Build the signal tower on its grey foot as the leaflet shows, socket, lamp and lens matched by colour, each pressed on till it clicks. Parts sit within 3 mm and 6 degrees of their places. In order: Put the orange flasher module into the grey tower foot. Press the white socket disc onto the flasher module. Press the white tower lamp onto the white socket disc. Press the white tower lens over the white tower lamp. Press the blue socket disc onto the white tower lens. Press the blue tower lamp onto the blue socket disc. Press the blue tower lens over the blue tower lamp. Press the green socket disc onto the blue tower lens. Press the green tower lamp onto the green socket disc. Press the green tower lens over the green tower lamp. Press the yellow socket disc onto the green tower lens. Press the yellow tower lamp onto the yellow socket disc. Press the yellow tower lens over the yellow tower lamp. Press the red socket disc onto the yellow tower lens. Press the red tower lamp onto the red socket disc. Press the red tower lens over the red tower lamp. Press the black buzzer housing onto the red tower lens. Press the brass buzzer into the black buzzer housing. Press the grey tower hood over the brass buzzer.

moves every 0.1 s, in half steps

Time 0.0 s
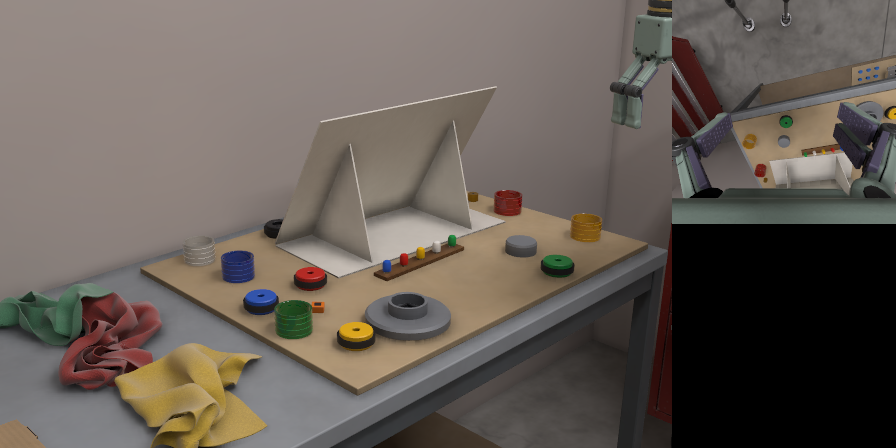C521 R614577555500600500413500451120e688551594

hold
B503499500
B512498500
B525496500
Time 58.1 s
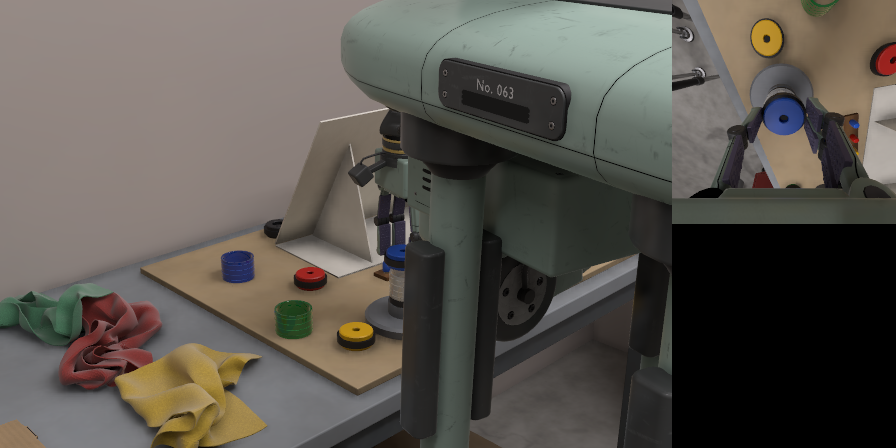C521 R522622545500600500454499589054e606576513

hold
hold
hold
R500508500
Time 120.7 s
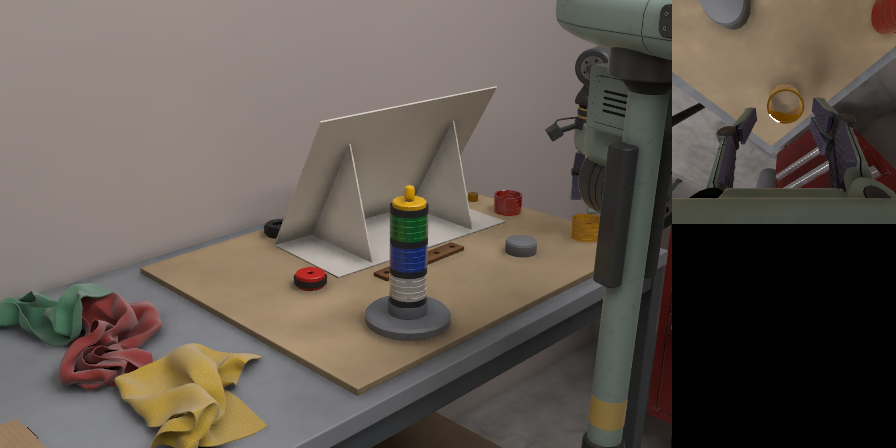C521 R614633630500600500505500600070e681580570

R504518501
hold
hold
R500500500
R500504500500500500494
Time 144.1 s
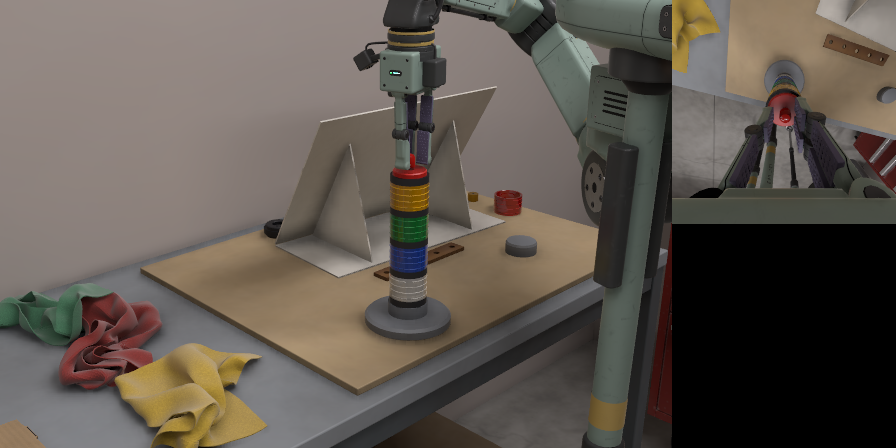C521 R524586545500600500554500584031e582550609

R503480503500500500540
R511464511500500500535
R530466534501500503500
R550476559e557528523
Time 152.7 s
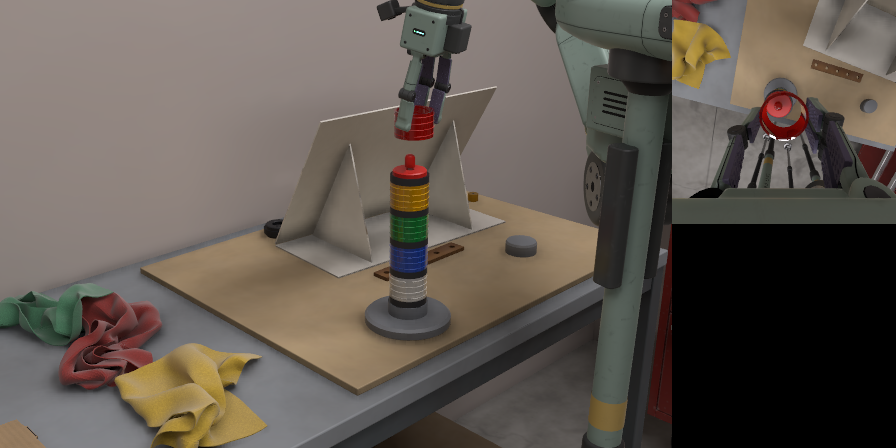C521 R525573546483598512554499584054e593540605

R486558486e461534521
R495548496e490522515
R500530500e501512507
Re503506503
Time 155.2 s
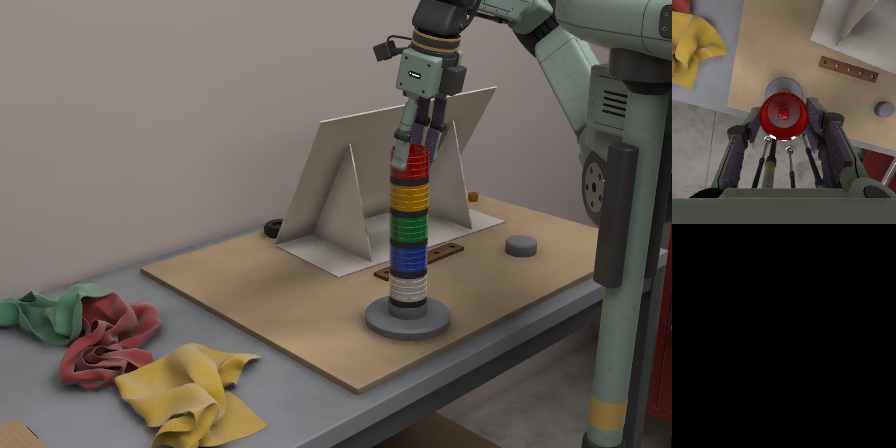C521 R525585545483598511554500584054e584550610

R500500500500500500516
hold
hold
hold
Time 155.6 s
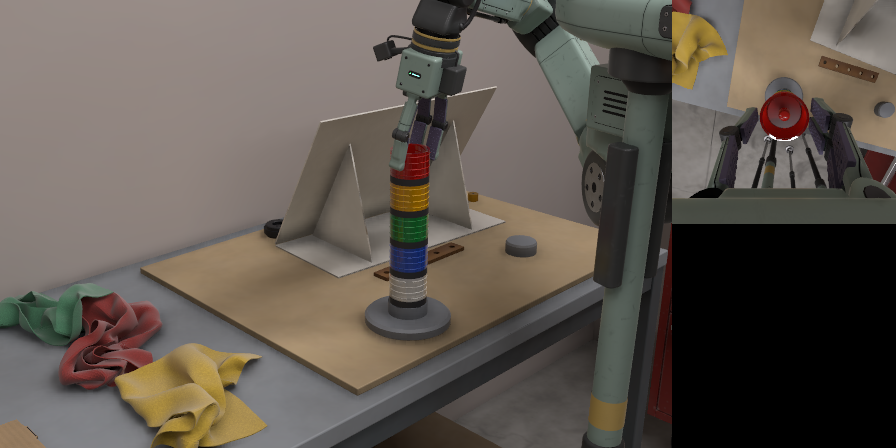C521 R525585545483598511554500584070e584550610

hold
hold
R500492500
R499472504
R493454517
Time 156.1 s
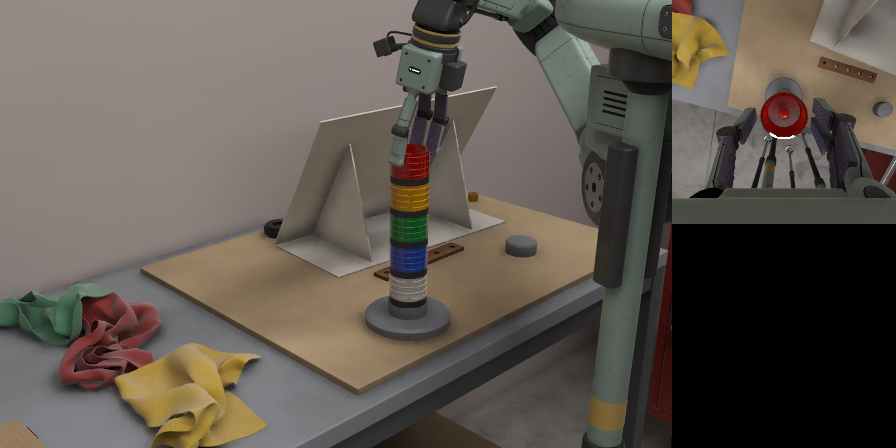C521 R525582545483598511554500584070e584549609

R483446543499500497500
R470452568497500497500
R461464586497500497500e499522513
R458476593498500495500e495526513
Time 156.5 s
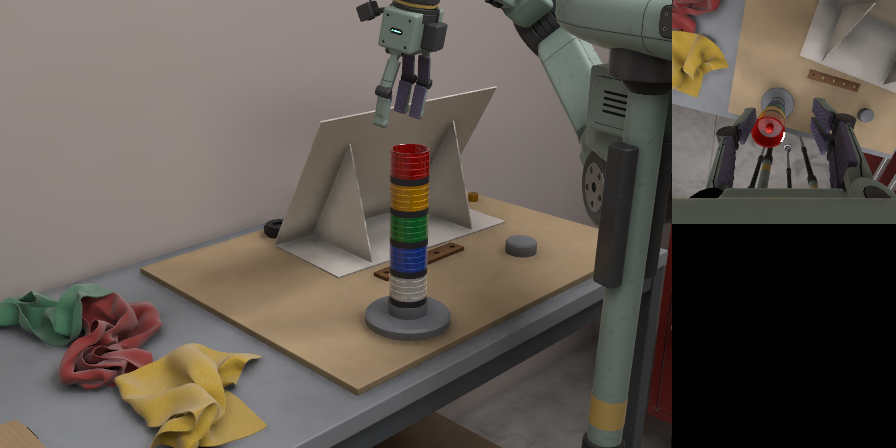C521 R519572559485598509554501584070e585551611

R455490594
R453500595499500497500e512502503
R454508593499502497500e511494500
R454512592500502496500
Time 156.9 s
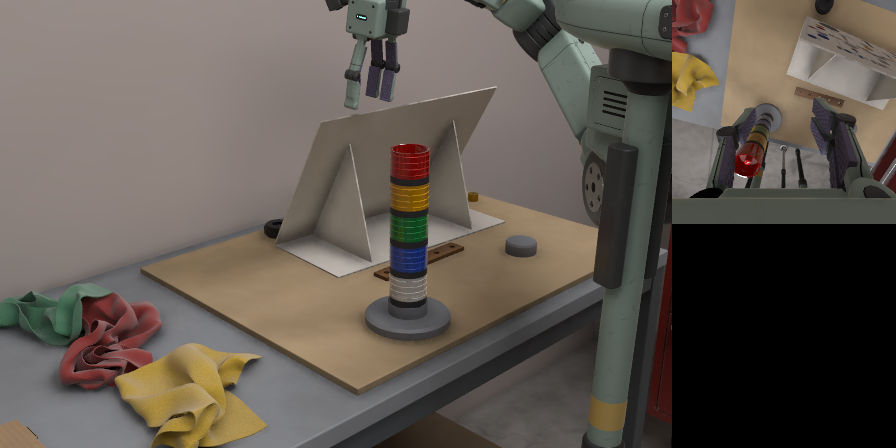C521 R510571576488599507554501584070e586553612

R450520592500500496500
R449528589499500497500
R450532587499500497500
R450538587499500497500
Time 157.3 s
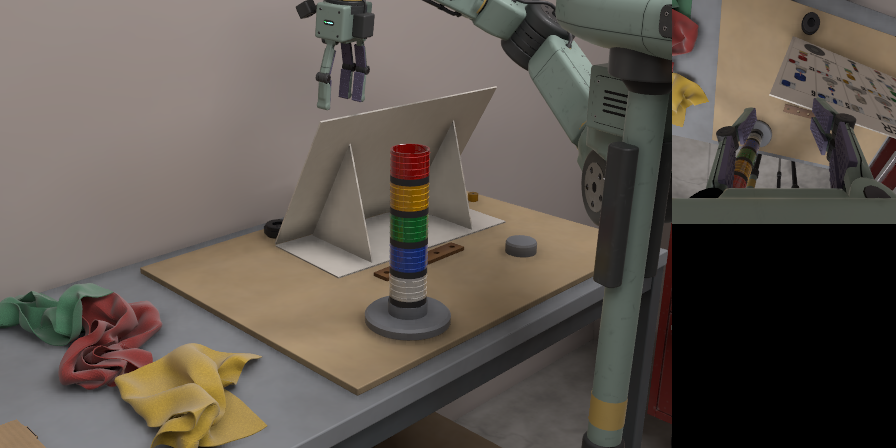C521 R498576598492600505554500584070e581557613

R449542583499500497500
R447548582500500496500
R450550577500500496500
R448554574499500497500
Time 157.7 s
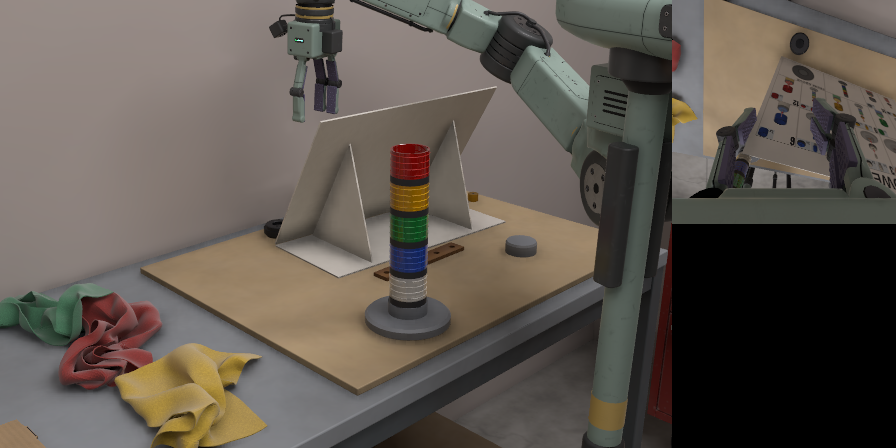C521 R486586616496600502554500584070e571562612

R449558572499500497500
R450562570
R449566568501500498500
R451568562501500498500
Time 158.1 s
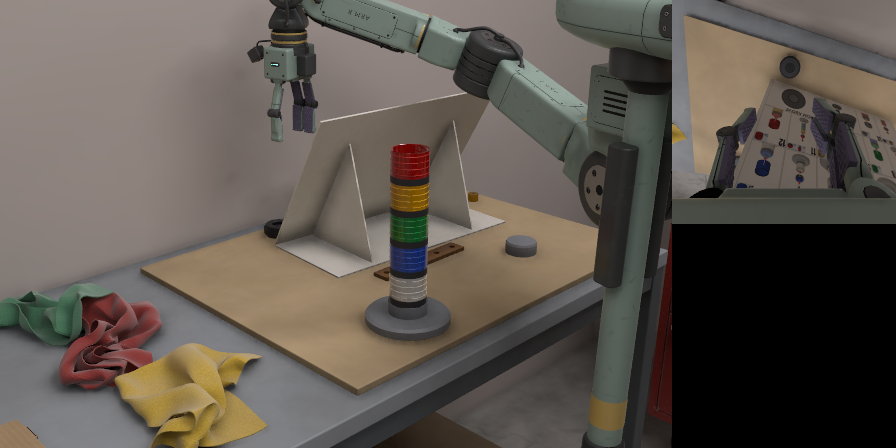C521 R476599631499600500554501584070e559568609

R458562550501500498500
R469556535
R482558518502500501500
R493558506
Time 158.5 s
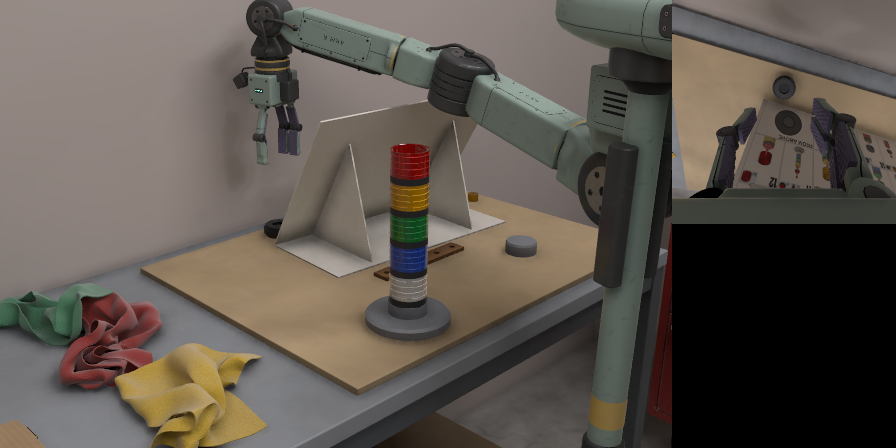C521 R469612639500600499554501584070e549574605

R497546501
R500532500
R500514500
hold
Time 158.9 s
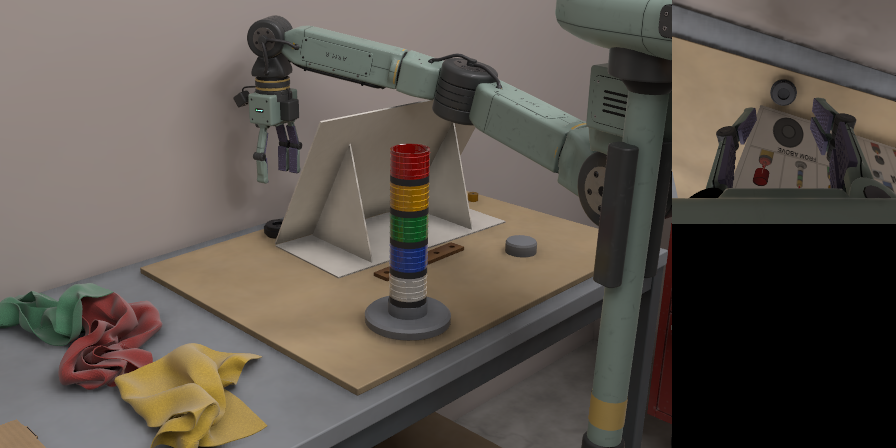C521 R469620639500600500554500584070e552577608

hold
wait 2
Re501480496
Re506460491
R500498500e504456489
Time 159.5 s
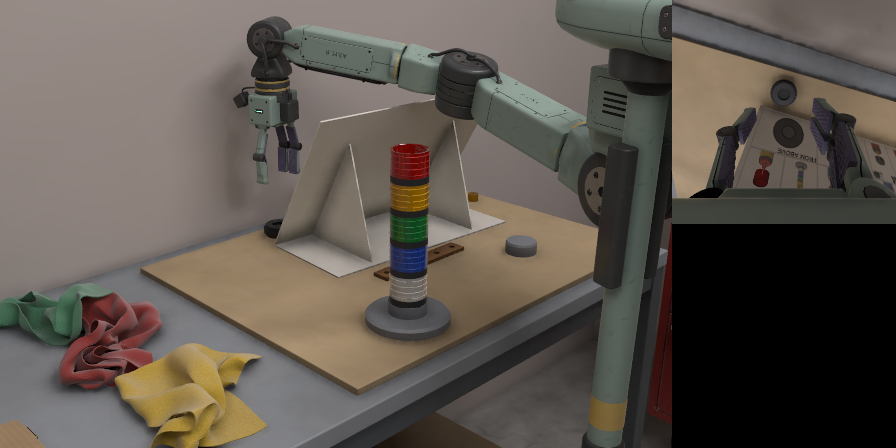C521 R469620639500600500554500584070e552573607

Re501462487
Re497464486
Re495466485
Re495470485
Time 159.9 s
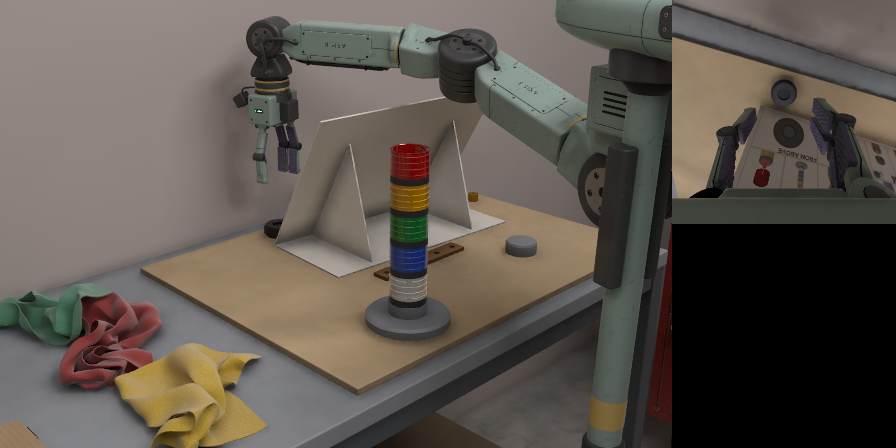C521 R469620639500600500554500584070e552565604

Re494470483
Re490470481
Re489472480
Re489474478
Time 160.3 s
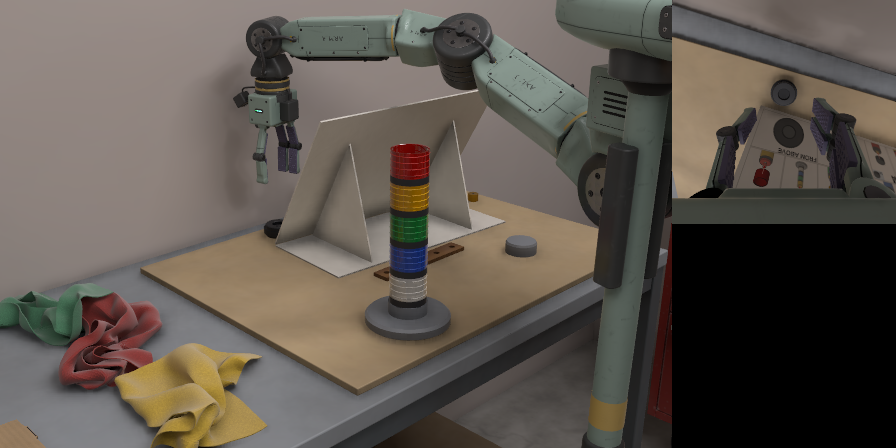C521 R469620639500600500554500584070e550559600

Re490478481
hold
hold
hold
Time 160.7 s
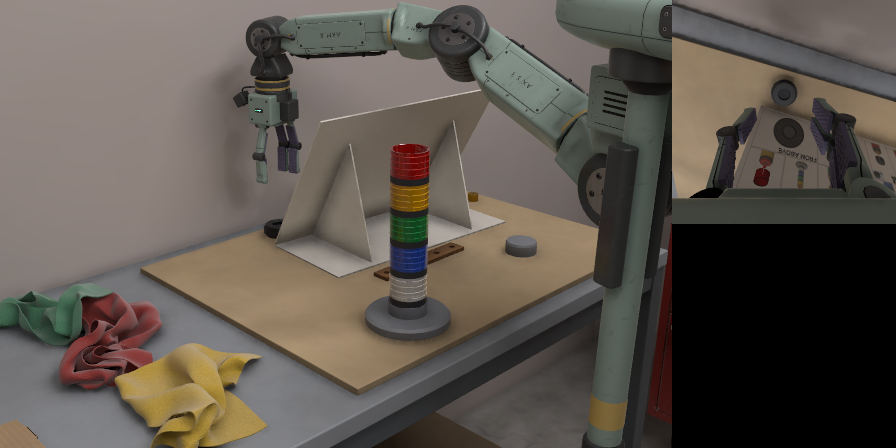C521 R469619639500600500554500584070e549556597

R500534500e504516512
R501566498e508532527
R500580500e511542532
R498572499e508542527
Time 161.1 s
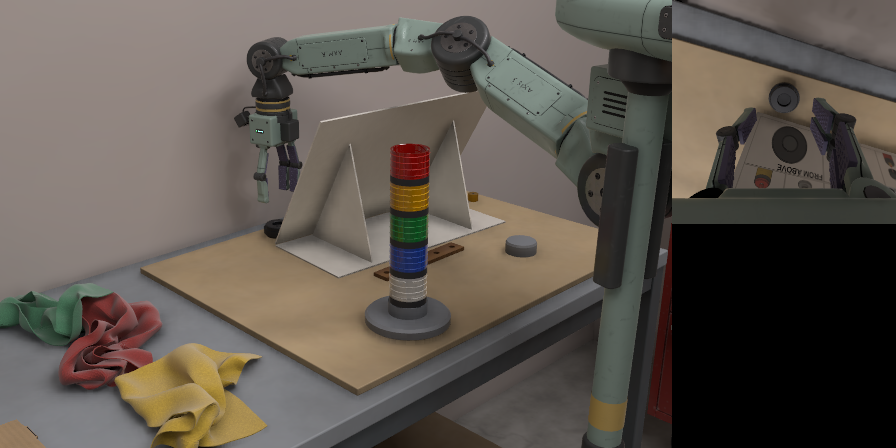C521 R469629639500600500554500584070e551562601

R498550499e505532519
R500528500e504520512
R500510500e504508506
R501504498
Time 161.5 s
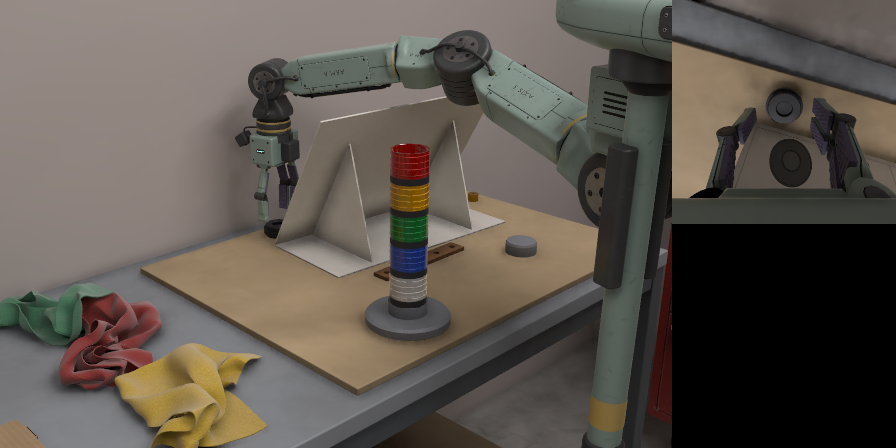C521 R469639639500600500554500584070e552567604

hold
hold
hold
Re492488493
Re488480487
